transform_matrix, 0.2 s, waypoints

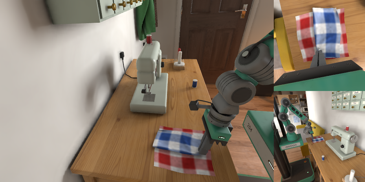R 356 44 26, 16 1 -99, 5 -100 0, 2. Camera 487 441 511, 19 -83 -52, -98 -19 -6
matrix: 0.987 0.050 0.156 0.356 0.049 -0.999 0.007 0.044 0.156 0.001 -0.988 0.026; gripper: 0.002

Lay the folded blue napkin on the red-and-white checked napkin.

matrix: 0.994 0.032 0.107 0.340 0.032 -0.999 0.002 0.054 0.107 0.001 -0.994 0.020; gripper: 0.000
